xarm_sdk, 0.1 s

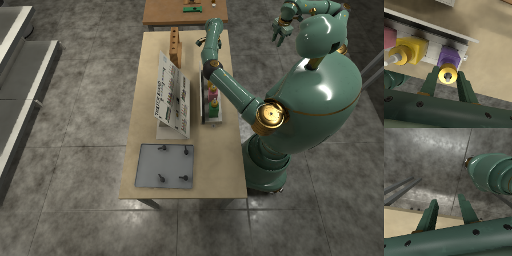R 361 -314 223, 0 0 -100, -94 35 0, 40. L 577 -5 170, 0 0 -100, 77 -64 0, 35. Base. Camera -18 704 1071, 34 -30 -89, -70 -71 -3
right.set_servo_cartesian([360.9, -314.0, 222.6, 179.8, 0.0, -110.5])
right.set_gripper_position(307)
left.set_servo_cartesian([576.6, -4.7, 170.3, -179.9, 0.2, 50.1])
left.set_gripper_position(271)
base.move(0.0, 0.0, 0.0)

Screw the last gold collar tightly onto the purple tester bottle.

left.set_servo_cartesian([576.5, -5.6, 168.7, -179.9, 0.2, 50.1])
left.set_gripper_position(234)
base.move(0.0, 0.1, 0.0)
